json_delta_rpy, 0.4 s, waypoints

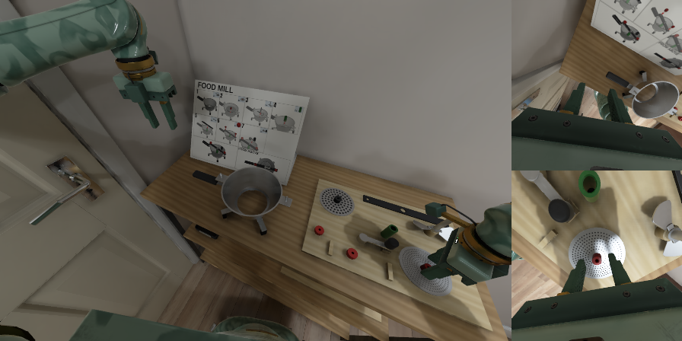R 326 -390 41, -1 -1 -100, 74 -67 0, 42. L 520 314 247, 0 -1 -100, 0 -100 1, 42. Base. Camera 153 11 493, 68 10 -73, 14 -99 0

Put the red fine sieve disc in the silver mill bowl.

{"right": {"position": {"x": -0.6, "y": -0.2, "z": -13.4}, "rotation": {"roll": 0.1, "pitch": -0.1, "yaw": 0.0}}, "left": {"position": {"x": -0.1, "y": 0.0, "z": 0.1}}, "base": {"forward": -0.1, "left": -0.1, "turn_left": 0.0}}
